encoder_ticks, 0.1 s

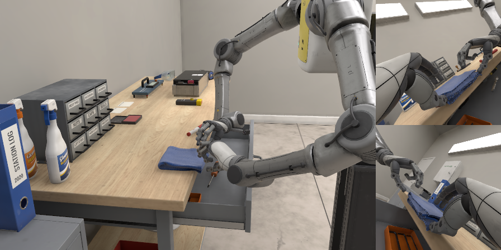R joints 58 30 -124 83 -87 -62 160, 461 52 183, 38 69 -62, 30 54 79, 44, tips 14 21 134, 26 81 135, 7 81 136, -11 43 71. L joints -9 54 -34 102 -159 -27 -163, 432 212 198, 61 -49 -62, -48 39 -79, 36, tips 14 -25 134, 26 -77 136, 7 -77 135, -11 -44 71. Torso joints 924. Camera 282 1288 688, 18 -93 -32, -98 -18 -3
2713,2385,632,2992,1055,1345,3865,44,14,21,134,26,81,135,7,81,136,-11,43,71,1949,2666,1658,3205,241,1742,196,36,14,-25,134,26,-77,136,7,-77,135,-11,-44,71,924

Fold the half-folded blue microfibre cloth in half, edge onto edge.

2709,2370,638,2979,1061,1353,3863,44,13,21,134,26,81,135,7,81,136,-11,43,71,1948,2666,1658,3205,241,1742,195,35,15,-25,134,26,-76,136,7,-77,135,-11,-44,72,924
